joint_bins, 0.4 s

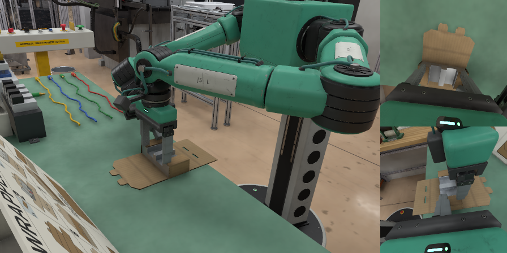R joints 67 6 -72 76 103 -60 129, 573 211 53, -23 78 -59, 96 28 0, 0. L joints 84 50 -86 100 86 -90 66, 598 276 48, 0 0 -100, 28 -96 0, 89. Torso joints 581. Camera 759 894 416, -34 -84 -43, -93 35 5

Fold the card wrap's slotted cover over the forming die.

141 155 109 180 107 126 173 0 128 128 128 128 128 128 128 206 128
